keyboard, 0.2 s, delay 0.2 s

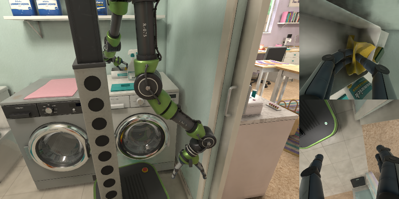R 180 661 565, 8 100 0, 100 -8 -2, 126, tips 0 -75 146, 12 74 147, -12 74 147. L -239 373 1535, 55 81 21, 80 -58 17, 2, tips 0 21 144, 12 1 145, -12 2 145. Base. Camera 1282, -1 41 91, 100 2 0

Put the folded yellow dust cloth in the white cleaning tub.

L> a8 f6 j2 x2
